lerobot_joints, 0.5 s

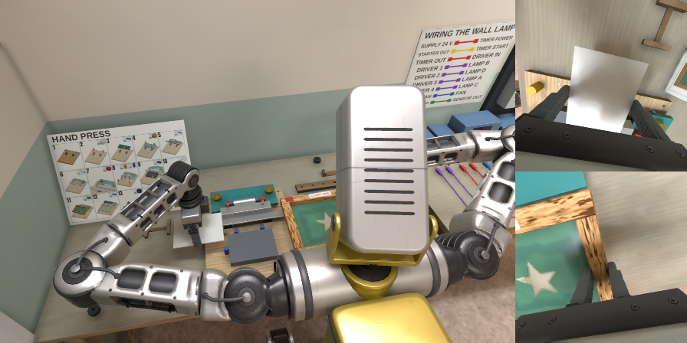R joints 122 49 -112 134 -73 79 79, 303 -164 98, 0 -1 -100, 0 -100 1, 25. L joints 122 79 -114 123 99 -93 -47, 340 330 99, 0 0 -100, 100 0 0, 99. Torso joints 322. Base. Camera -217 229 814, 72 -10 -68, -17 -99 -3
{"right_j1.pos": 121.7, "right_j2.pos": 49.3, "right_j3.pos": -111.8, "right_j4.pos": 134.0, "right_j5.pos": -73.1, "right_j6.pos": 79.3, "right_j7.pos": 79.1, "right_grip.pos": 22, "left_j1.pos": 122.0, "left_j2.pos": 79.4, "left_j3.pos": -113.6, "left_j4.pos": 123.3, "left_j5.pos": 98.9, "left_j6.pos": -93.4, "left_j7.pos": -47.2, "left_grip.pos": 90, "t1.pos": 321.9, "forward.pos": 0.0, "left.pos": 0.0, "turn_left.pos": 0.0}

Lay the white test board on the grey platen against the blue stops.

{"right_j1.pos": 121.7, "right_j2.pos": 50.3, "right_j3.pos": -111.6, "right_j4.pos": 134.2, "right_j5.pos": -73.0, "right_j6.pos": 78.9, "right_j7.pos": 78.5, "right_grip.pos": 12, "left_j1.pos": 121.2, "left_j2.pos": 63.3, "left_j3.pos": -109.7, "left_j4.pos": 135.0, "left_j5.pos": 105.9, "left_j6.pos": -86.3, "left_j7.pos": -21.4, "left_grip.pos": 81, "t1.pos": 321.9, "forward.pos": -0.2, "left.pos": 0.0, "turn_left.pos": 0.0}
